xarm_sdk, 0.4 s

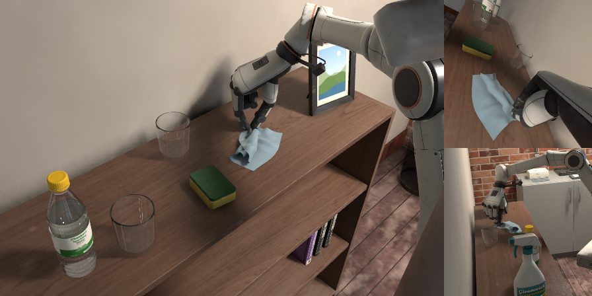R 605 307 971, 1 1 -100, -15 99 0, 0, tips 21 58 175, 23 77 177, 9 64 89, -15 61 79, -31 59 72. Camera -340 378 1631, 79 0 -62, 3 -100 3
arm.set_servo_cartesian([604.7, 307.0, 970.9, 179.7, 0.4, -171.2])
arm.set_gripper_position(0)
arm.move_thumb(21.4, 57.6, 175.1)
arm.move_index(23.2, 77.1, 177.0)
arm.move_middle(9.1, 63.6, 89.4)
arm.move_ring(-14.7, 60.8, 79.4)
arm.move_little(-31.3, 59.4, 72.3)

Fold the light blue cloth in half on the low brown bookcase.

arm.set_servo_cartesian([603.8, 302.8, 978.0, 180.0, 0.0, -170.9])
arm.move_thumb(22.8, 72.3, 170.0)
arm.move_index(26.3, 61.8, 170.8)
arm.move_middle(9.0, 63.3, 89.7)
arm.move_ring(-14.2, 60.8, 79.7)
arm.move_little(-30.6, 59.3, 72.3)
